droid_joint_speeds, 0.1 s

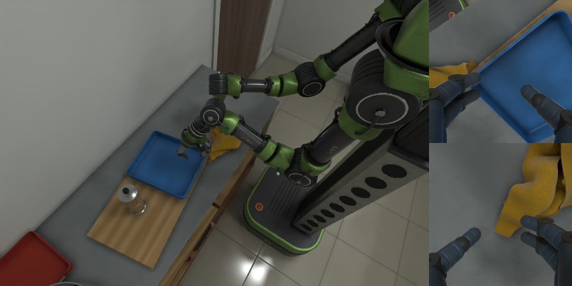R joints -38 27 68 -39 -105 -80, 537 51 85, 0 0 -100, -36 93 0, 49, tips 0 -34 145, 12 33 146, -12 33 146. L joints 9 -2 116 -28 -85 -138, 472 333 143, 0 0 -100, 56 83 0, 50, tips 0 34 145, 12 -33 146, -12 -33 147. Torso joints 655. Base. Camera 184 694 978, 26 -45 -85, -84 -55 4

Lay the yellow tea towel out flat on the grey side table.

[0.01, 0.18, -0.32, 0.06, -0.05, 0.29, 0.64, 0.000, 0.043, 0.000, 0.000, -0.033, 0.000, 0.000, -0.027, 0.000, 0.00, 0.00, 0.00, 0.00, 0.00, 0.00, 0.60, 0.000, 0.000, 0.000, 0.000, 0.000, 0.000, 0.000, 0.000, 0.000, 0.000, 0.000, 0.000, 0.00]
